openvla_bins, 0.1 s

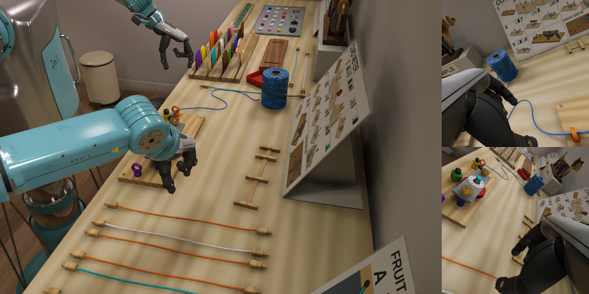R -84 65 744, 1 80 59, 47 -53 71, 25, tips 15 19 124, 15 75 125, 7 43 74. L -136 -261 1167, 4 92 40, -99 8 -9, 38, tips 14 -11 124, 15 -83 125, 7 -44 74. Base. Camera 643, -1 -81 -59

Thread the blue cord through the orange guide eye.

128 128 128 128 128 128 66 128 128 128 128 128 128 128 128 128 128 123 127 128 128 128 105 128 128 128 128 128 128 128 128 128 128 128 128
